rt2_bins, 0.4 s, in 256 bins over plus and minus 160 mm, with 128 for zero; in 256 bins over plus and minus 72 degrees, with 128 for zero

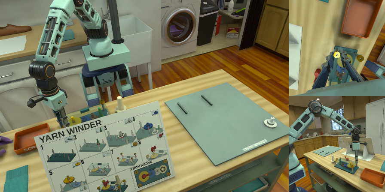R 511 -286 88, 0 0 -100, -86 -51 0, 23. Base. Camera 1272 -154 740, -75 25 -61, 36 93 -6

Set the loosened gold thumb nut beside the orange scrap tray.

0 128 128 128 128 129 214 230 128 128 128
